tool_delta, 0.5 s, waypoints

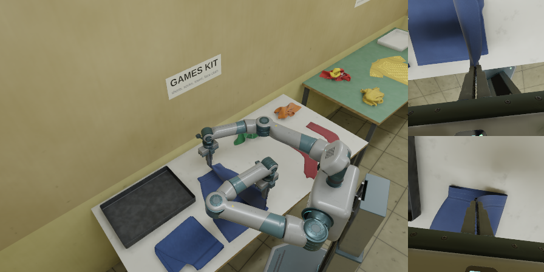R -54 1508 1297, 0 100 -1, 79 1 61, 5. L 254 1431 977, 0 100 0, 79 0 62, 4. Base. Camera 1625, -4 70 72, 100 6 0

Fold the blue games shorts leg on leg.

R500496501499500500495 L500497501500500500501 B500500500
